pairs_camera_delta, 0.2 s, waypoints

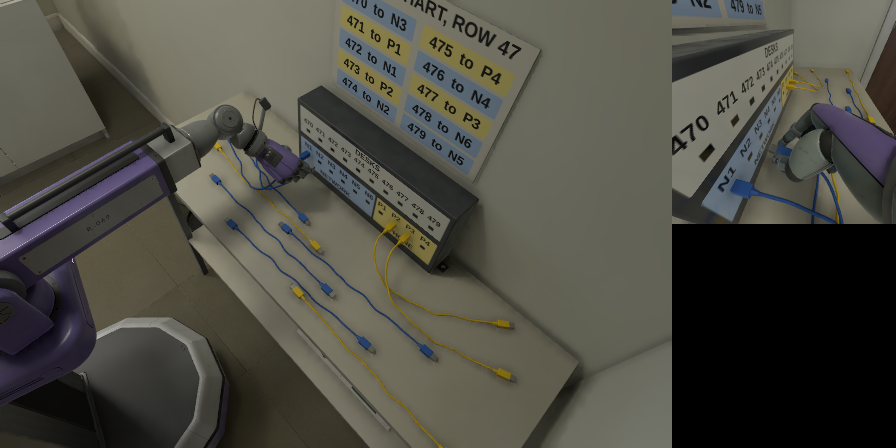R -76 -142 1033, 45 11 89, 64 65 -41, 0, tips 15 38 122, 17 62 122, 7 33 70, -7 29 64, -17 31 57. Base. Camera 873, 5 -56 -82

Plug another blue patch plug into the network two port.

position x=+3 y=-11 z=+14 rotation rx=+0.6 ry=-3.3 rz=-4.4 thumb thumb_x=+3 thumb_y=+19 thumb_z=-8 index index_x=+2 index_y=-19 index_z=-6 middle middle_x=+0 middle_y=+0 middle_z=-1 ring ring_x=+0 ring_y=+0 ring_z=-1 little little_x=+1 little_y=+0 little_z=+0 | base forward=+0 left=+0 turn_left=+0.0
